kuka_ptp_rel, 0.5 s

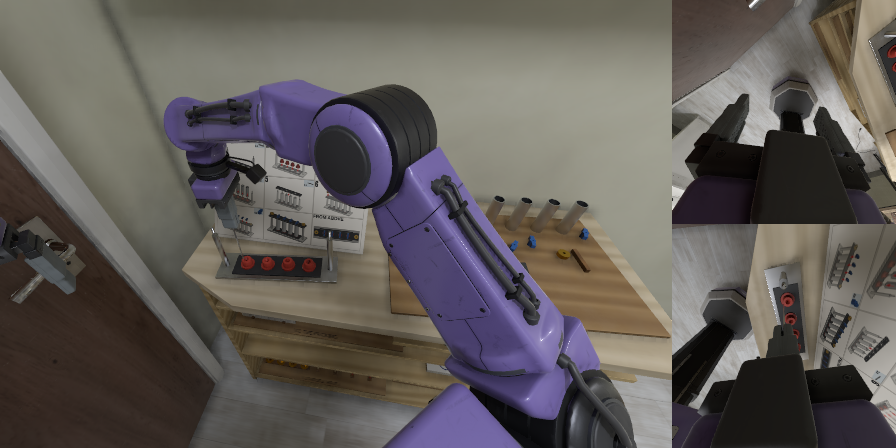R joints 135 -7 15 63 19 -86 -10, 606 -106 1022, 0 0 -100, 80 -60 0, 2. L joints 158 14 23 90 5 -90 49, 511 186 1106, 0 0 -100, 0 -100 0, 94. Torso joints 705. Base. Head -34 43. Camera 118 -46 1426, 60 -41 -69, -56 -83 0

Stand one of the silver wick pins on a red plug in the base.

R: PTP_REL {A1 -1.55, A2 0.06, A3 -0.61, A4 1.30, A5 -1.44, A6 3.56, A7 -1.63}
R: GRIP(0.3)
